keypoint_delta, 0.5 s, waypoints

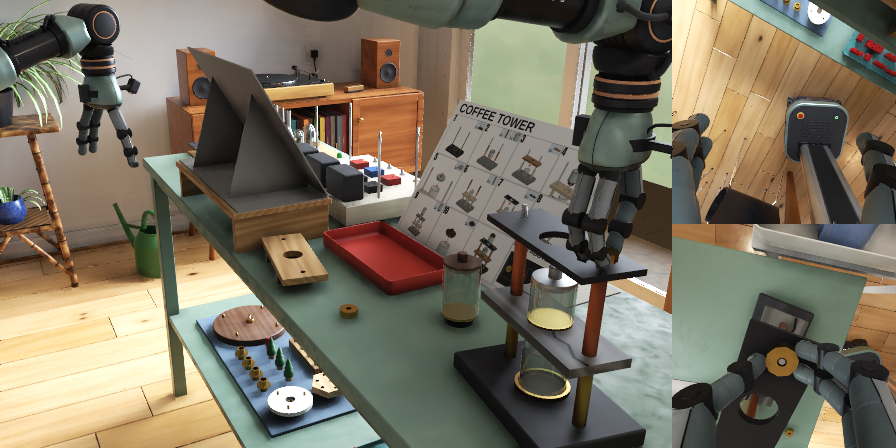R 278 278 661, 0 100 0, -76 0 -65, 24, tips 0 -25 146, 12 18 146, -12 16 146. L -430 331 1255, 0 100 0, 77 0 -63, 126, tips 0 75 145, 12 -74 147, -12 -74 147. Base. Camera 525, 0 36 93, 100 0 0

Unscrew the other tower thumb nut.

R499500500465500494538500506t500523490i500484494m500484493 L500500500500500501500500501 B500500500
